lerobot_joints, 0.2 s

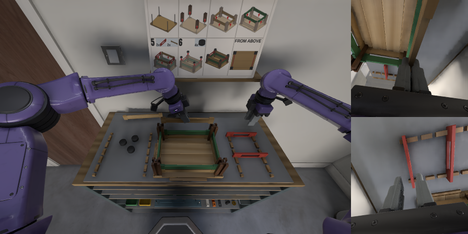R joints 112 63 72 92 -44 -111 -25, 531 -361 142, 0 0 -100, -100 2 0, 26. L joints 117 18 67 85 -28 -69 -19, 515 -55 175, -1 -43 -90, 100 -3 0, 7. Torso joints 755. Base. Camera 131 -2 592, 69 -1 -72, -1 -100 0
{"right_j1.pos": 111.8, "right_j2.pos": 62.5, "right_j3.pos": 71.6, "right_j4.pos": 91.7, "right_j5.pos": -44.2, "right_j6.pos": -110.7, "right_j7.pos": -25.3, "right_grip.pos": 27, "left_j1.pos": 117.4, "left_j2.pos": 17.6, "left_j3.pos": 66.9, "left_j4.pos": 85.3, "left_j5.pos": -28.2, "left_j6.pos": -68.6, "left_j7.pos": -18.6, "left_grip.pos": 7, "t1.pos": 755.2, "forward.pos": 0.0, "left.pos": 0.0, "turn_left.pos": 0.0}

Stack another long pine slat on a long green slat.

{"right_j1.pos": 111.8, "right_j2.pos": 62.5, "right_j3.pos": 71.6, "right_j4.pos": 91.7, "right_j5.pos": -44.2, "right_j6.pos": -110.7, "right_j7.pos": -25.3, "right_grip.pos": 27, "left_j1.pos": 116.5, "left_j2.pos": 17.4, "left_j3.pos": 66.3, "left_j4.pos": 85.7, "left_j5.pos": -29.3, "left_j6.pos": -67.0, "left_j7.pos": -19.2, "left_grip.pos": 0, "t1.pos": 755.2, "forward.pos": 0.0, "left.pos": 0.0, "turn_left.pos": 0.0}
